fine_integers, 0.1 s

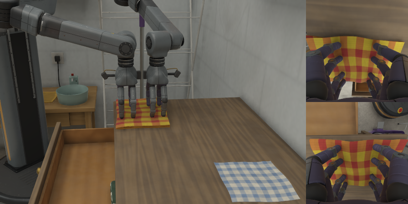R 665 3 804, 0 0 -100, -71 70 0, 87, tips 22 -53 176, 22 53 176, -22 53 176, -22 -53 176. L 746 88 804, -1 0 -100, 72 -70 0, 87, tips 22 53 176, 22 -53 176, -22 -53 176, -22 53 176. Camera 1467 -866 1314, -57 73 -38, 79 62 1
66461,314,80444,12103,-28964,-45,8690,2181,-5297,17629,2211,5313,17601,-2211,5335,17609,-2211,-5317,17575,74632,8753,80434,-28940,-12183,89,8700,2186,5315,17578,2211,-5304,17563,-2211,-5322,17582,-2211,5349,17587

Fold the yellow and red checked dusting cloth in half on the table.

66456,348,79561,12113,-28983,0,8657,2190,-5343,17612,2211,5275,17602,-2211,5300,17610,-2211,-5363,17596,74626,8797,79534,-28965,-12187,54,8699,2181,5323,17577,2211,-5291,17562,-2211,-5317,17594,-2211,5362,17576
